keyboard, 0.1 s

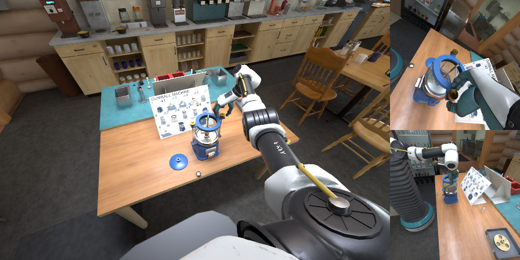R 151 551 608, -1 100 0, -100 -1 -6, 35, tips 15 22 124, 24 72 125, 6 72 125, -10 40 66, -21 39 60. Base. Head -25 48. Camera 839, 0 75 67, 100 0 0

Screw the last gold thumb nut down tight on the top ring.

> x10 thumb 1 10 0 index 0 -10 0 middle 0 -9 0
